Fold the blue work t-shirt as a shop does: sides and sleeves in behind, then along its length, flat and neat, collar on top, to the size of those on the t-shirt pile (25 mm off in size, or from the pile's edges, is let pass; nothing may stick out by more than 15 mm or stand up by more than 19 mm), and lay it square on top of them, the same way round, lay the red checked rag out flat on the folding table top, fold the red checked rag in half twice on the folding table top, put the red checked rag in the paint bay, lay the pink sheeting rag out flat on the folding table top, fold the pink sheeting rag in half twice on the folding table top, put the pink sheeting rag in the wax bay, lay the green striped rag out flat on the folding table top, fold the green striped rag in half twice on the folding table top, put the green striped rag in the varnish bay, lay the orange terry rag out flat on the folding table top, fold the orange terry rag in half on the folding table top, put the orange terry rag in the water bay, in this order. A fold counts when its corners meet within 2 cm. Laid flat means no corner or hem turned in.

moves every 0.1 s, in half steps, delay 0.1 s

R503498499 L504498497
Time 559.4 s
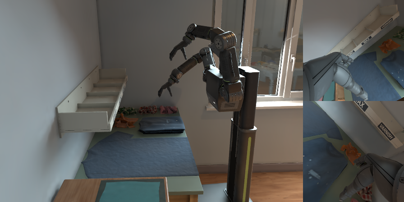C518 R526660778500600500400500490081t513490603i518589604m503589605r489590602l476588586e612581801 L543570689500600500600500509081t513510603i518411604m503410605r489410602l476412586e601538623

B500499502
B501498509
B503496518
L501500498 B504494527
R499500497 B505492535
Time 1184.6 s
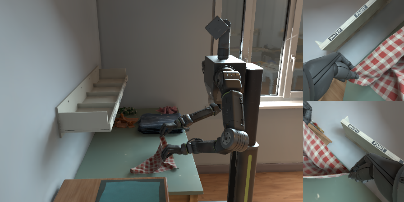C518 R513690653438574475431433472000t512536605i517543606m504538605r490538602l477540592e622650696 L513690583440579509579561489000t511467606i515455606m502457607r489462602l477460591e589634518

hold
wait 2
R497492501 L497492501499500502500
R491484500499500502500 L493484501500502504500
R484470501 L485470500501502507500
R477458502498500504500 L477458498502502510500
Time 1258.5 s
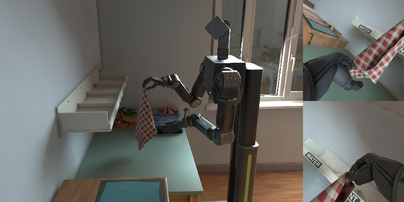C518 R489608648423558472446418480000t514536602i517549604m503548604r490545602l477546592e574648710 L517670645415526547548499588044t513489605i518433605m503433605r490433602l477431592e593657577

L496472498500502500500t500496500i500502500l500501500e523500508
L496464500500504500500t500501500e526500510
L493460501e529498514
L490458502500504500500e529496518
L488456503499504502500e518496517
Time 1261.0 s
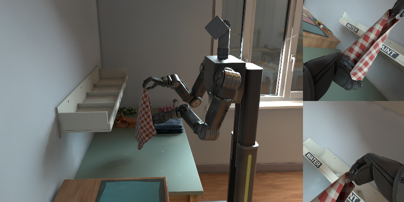C518 R489608648423558472446418480000t514536602i517549604m503548604r490545602l477546592e574648710 L500657654418526552553500585040t513487604i518435605m504434605r490434602l477433592e574654583

hold
hold
hold
hold
L499500497t500495500i500505500m500505500r500505500l500504500
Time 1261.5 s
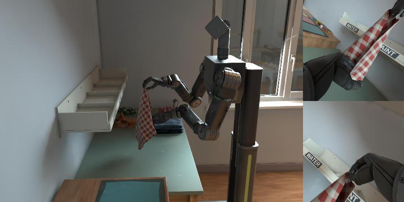C518 R489608648423558472446418480000t514536602i517549604m503548604r490545602l477546592e574648710 L500657654418526552553500585040t513487604i518435605m504434605r490434602l477433592e574654583

L497502496l500509500e486498496
L492506494i500505500m500505500r500505500l500503500e483496494
L488510492t500496500i500505500m500505500r500505500l500503500
L486516491t500496500m500504500l500502500
L487522490e505502498
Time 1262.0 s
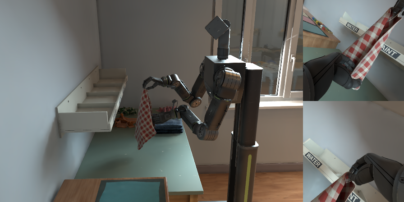C518 R489608648423558472446418480000t514536602i517549604m503548604r490545602l477546592e574648710 L498659654418526552553500585027t513481604i518442605m504441605r490441602l477438592e572654582

L492526489t500497500i500502500r500506500l500507500
L494530489t499499500i500501500r500501500l500501500
L496530489t500497500i500502500m500501500r500504500l500504500
L498532490t500499500i500499500r500498500l500498499e511504501
L500528491i500499500e513504501
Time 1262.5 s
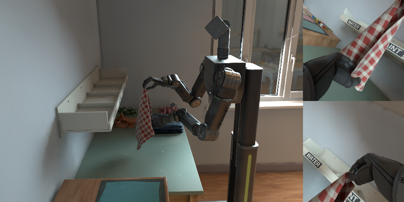C518 R489608648423558472446418480000t514536602i517549604m503548604r490545602l477546592e574648710 L496664652418526552553500585021t513478604i517444605m504443605r490445602l477444592e574654582

L503526495t500501500i500499500l500497500
L503518495
L503514495m500499500
L502508496
hold
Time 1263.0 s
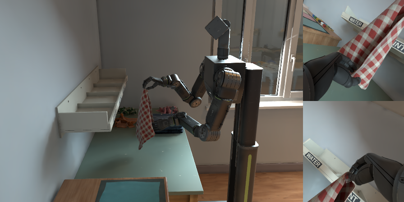C518 R489608648423558472446418480000t514536602i517549604m503548604r490545602l477546592e574648710 L496669651418526552553500585022t513478604i517443605m504444605r490443602l477441592e575655582

hold
hold
hold
hold
hold
